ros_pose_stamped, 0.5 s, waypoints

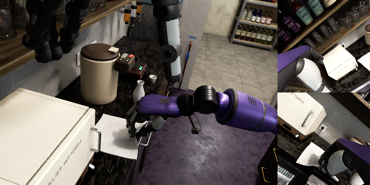R 577 -454 966, 31 0 -95, 95 0 31, 2, tips 26 73 217, 42 98 219, 11 104 218, -17 71 105, -37 71 95. L 561 -38 1508, 0 0 -100, -100 0 0, 168, tips 26 18 216, 37 -182 218, 7 -183 219, -22 -184 213, -49 -181 180. Camera 442 299 1671, 17 -82 -54, -95 -28 12
right_pose: {position: {x: 0.5766, y: -0.4536, z: 0.9662}, orientation: {x: 0.697, y: 0.700, z: 0.113, w: 0.111}}
right_gripper: {position: 0.0023}
right_thumb: {thumb_x: 0.0263, thumb_y: 0.0726, thumb_z: 0.2174}
right_index: {index_x: 0.0418, index_y: 0.0981, index_z: 0.2195}
right_middle: {middle_x: 0.0107, middle_y: 0.1041, middle_z: 0.2179}
right_ring: {ring_x: -0.0173, ring_y: 0.0709, ring_z: 0.1053}
right_little: {little_x: -0.0371, little_y: 0.0708, little_z: 0.0954}
left_pose: {position: {x: 0.5605, y: -0.0383, z: 1.5077}, orientation: {x: -0.707, y: 0.707, z: 0.001, w: 0.000}}
left_gripper: {position: 0.1680}
left_thumb: {thumb_x: 0.0262, thumb_y: 0.0185, thumb_z: 0.2162}
left_index: {index_x: 0.0369, index_y: -0.1824, index_z: 0.2183}
left_middle: {middle_x: 0.0070, middle_y: -0.1829, middle_z: 0.2193}
left_ring: {ring_x: -0.0219, ring_y: -0.1840, ring_z: 0.2127}
left_little: {little_x: -0.0491, little_y: -0.1808, little_z: 0.1800}

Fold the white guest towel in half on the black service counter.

right_pose: {position: {x: 0.5988, y: -0.4521, z: 0.9714}, orientation: {x: 0.738, y: 0.673, z: 0.040, w: 0.035}}
right_gripper: {position: 0.0000}
right_thumb: {thumb_x: 0.0272, thumb_y: 0.0829, thumb_z: 0.2140}
right_index: {index_x: 0.0407, index_y: 0.0928, index_z: 0.2178}
right_middle: {middle_x: 0.0107, middle_y: 0.1024, middle_z: 0.2171}
right_ring: {ring_x: -0.0180, ring_y: 0.0736, ring_z: 0.0982}
right_little: {little_x: -0.0379, little_y: 0.0729, little_z: 0.0888}
left_pose: {position: {x: 0.5607, y: -0.0381, z: 1.5076}, orientation: {x: -0.707, y: 0.707, z: 0.000, w: 0.000}}
